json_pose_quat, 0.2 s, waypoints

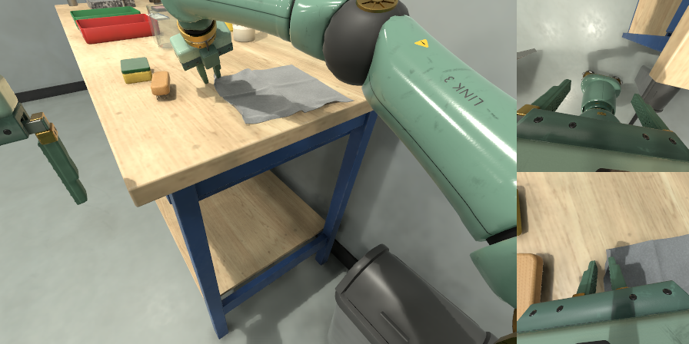R 817 -289 922, 47 -30 -83, -16 -95 26, 21. L 526 69 944, -13 0 -99, 0 -100 0, 110. Camera 259 -47 1135, 63 -42 -65, -56 -83 0
{"right": {"position": [0.817, -0.289, 0.922], "rotation": [0.147, 0.955, -0.043, 0.253], "gripper": 0.021}, "left": {"position": [0.526, 0.069, 0.944], "rotation": [0.000, 0.998, 0.001, -0.064], "gripper": 0.110}}

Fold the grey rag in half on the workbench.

{"right": {"position": [0.800, -0.274, 0.960], "rotation": [0.149, 0.957, -0.046, 0.245], "gripper": 0.033}, "left": {"position": [0.526, 0.068, 0.944], "rotation": [0.000, 0.998, 0.001, -0.062]}}
